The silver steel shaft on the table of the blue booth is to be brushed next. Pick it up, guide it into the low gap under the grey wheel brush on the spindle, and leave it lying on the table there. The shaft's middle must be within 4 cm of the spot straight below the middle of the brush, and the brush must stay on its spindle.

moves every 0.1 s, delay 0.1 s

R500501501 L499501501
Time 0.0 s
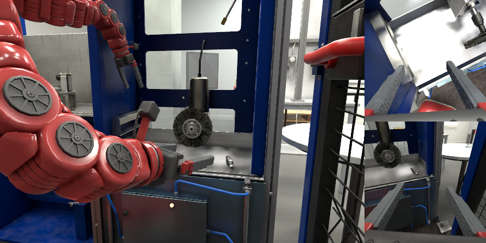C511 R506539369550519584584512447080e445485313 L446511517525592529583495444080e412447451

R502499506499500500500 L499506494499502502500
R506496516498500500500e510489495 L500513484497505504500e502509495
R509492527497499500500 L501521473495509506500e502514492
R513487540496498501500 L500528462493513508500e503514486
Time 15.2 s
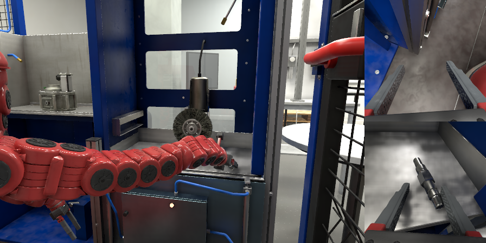C511 R549590486539549578589500455053e485556399 L383670482548588498523486404080e381597447

R499502501500500500460
R499502501500500500469
hold
R500499500
R500496500
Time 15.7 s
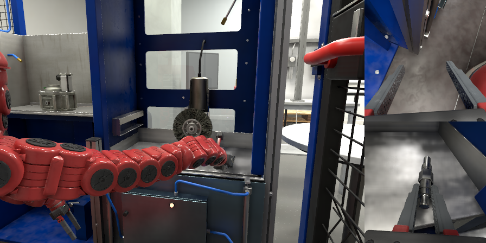C511 R549590486539548578590500456021e485556399 L383670482548588498523486404080e381597447

R498491500
R494487502
R493488503
hold
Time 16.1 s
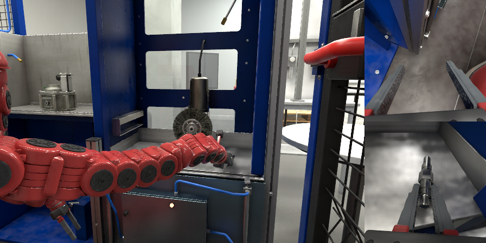C511 R548588486538550578590500456021e485556399 L383670482548588498523486404080e381597447

R497497501
R498499500
R499499500501500499500
hold
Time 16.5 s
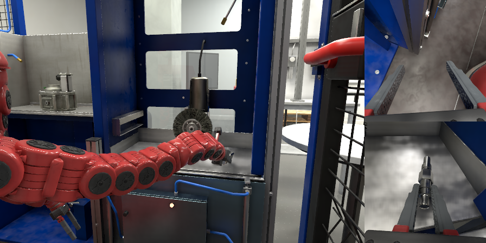C511 R547586486539549578589500455021e483557400 L383670482548588498523486404080e381597447

R494501501
R484501502501499499500
R472502504
R462501505501498499500
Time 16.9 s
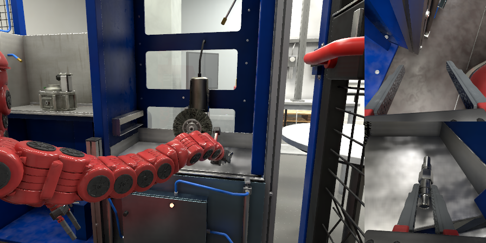C511 R545586486539549578590500456021e482559400 L383670482548588498523486404080e381597447

R456503506500497500500
R453502508501497500500
R452505509500497500500
R453503511501497500500
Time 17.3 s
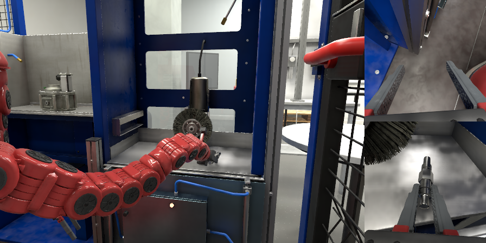C511 R531587488537549579591500458021e471569401 L383670482548588498523486404080e381597447

R455505513
R461505515501498500500
R470505517
R481506517
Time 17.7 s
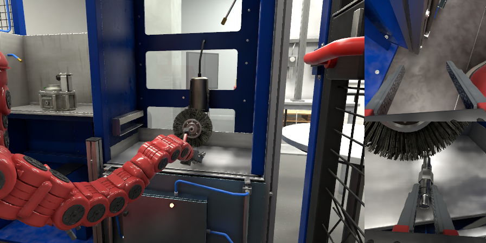C511 R515588492535549580592500461021e460575404 L383670482548588498523486404080e381597447

R490505514
R496506508
R498506503
R499504500
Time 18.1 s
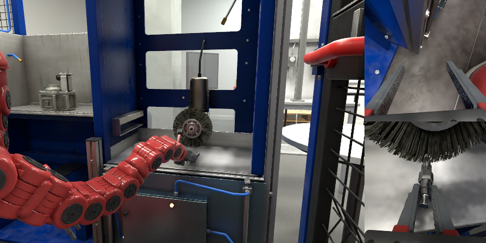C511 R510590497534549581592500461021e456575407 L383670482548588498523486404080e381597447

hold
R499502500500499500500
hold
hold
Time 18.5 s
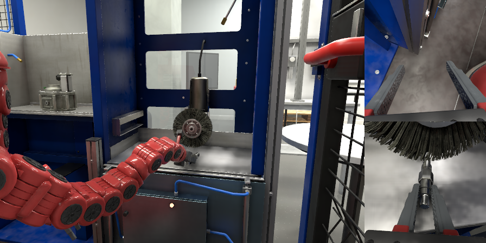C511 R510590497534548581592500461021e456576407 L383670482548588498523486404080e381597447

hold
R500502500499500500531
hold
R500502500
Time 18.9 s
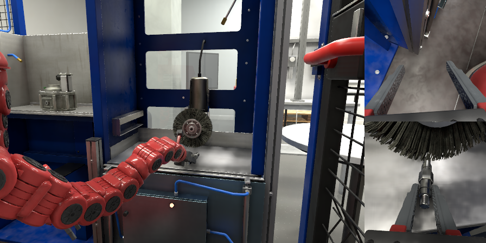C511 R510590497534549581592499462040e456576407 L383670482548588498523486404080e381597447

hold
hold
hold
R498499496500500500528
R494494487
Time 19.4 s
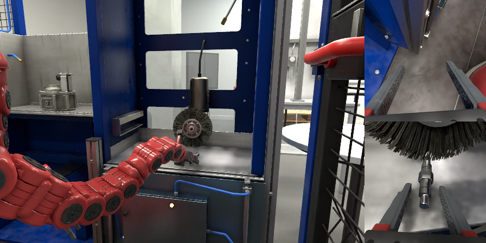C511 R510590497534549581592499462052e456576407 L383670482548588498523486404080e381597447

R490487477
R486482468
R482479461
R481476456e481501486
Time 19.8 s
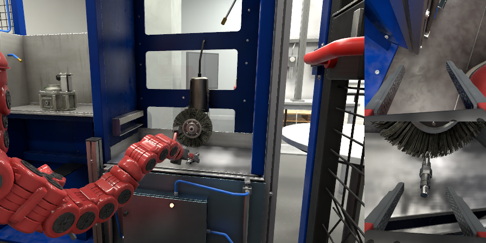C511 R506585488534548581592499462080e453577403 L383670482548588498523486404080e381597447

R482476457e480496490
R486479462
R490485473
R494495486
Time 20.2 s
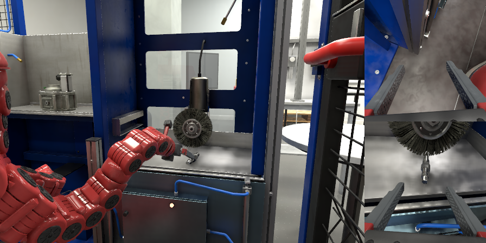C511 R500576473534548581592499462080e446577398 L383670482548588498523486404080e381597448

hold
hold
hold
R500502500
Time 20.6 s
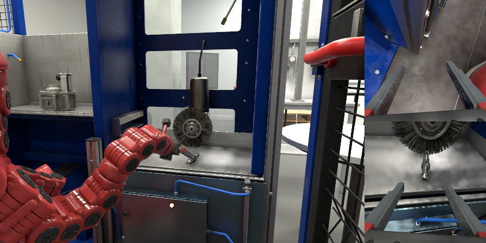C511 R499575471534548581592500462080e446577397 L383670482548588498523486404080e381597448

hold
hold
hold
hold
